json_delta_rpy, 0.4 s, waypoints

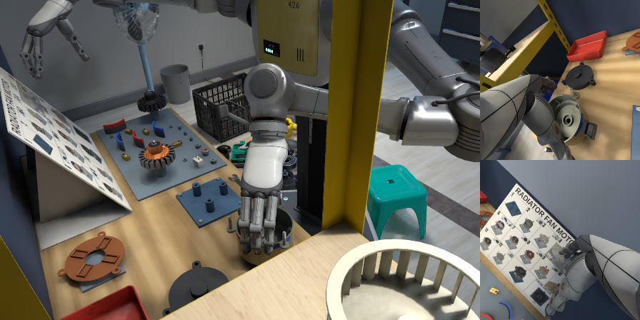R 641 -256 254, 0 0 -100, 100 0 0, 104, tips 9 -10 133, 25 112 135, 7 113 135, -11 113 131. L 578 325 68, 0 0 -100, -81 -59 0, 104, tips 7 25 126, 25 -129 125, 7 -129 125, -11 -130 121. Base. Camera 930 704 553, -53 -63 -56, -72 69 -8

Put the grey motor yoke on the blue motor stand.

{"right": {"position": {"x": -0.1, "y": -0.1, "z": 0.0}}, "left": {"position": {"x": 0.4, "y": 0.7, "z": -11.7}, "thumb": {"thumb_x": -0.1, "thumb_y": 1.7, "thumb_z": -1.0}, "index": {"index_x": 0.0, "index_y": 0.8, "index_z": -0.1}, "middle": {"middle_x": 0.0, "middle_y": 0.3, "middle_z": 0.4}}}
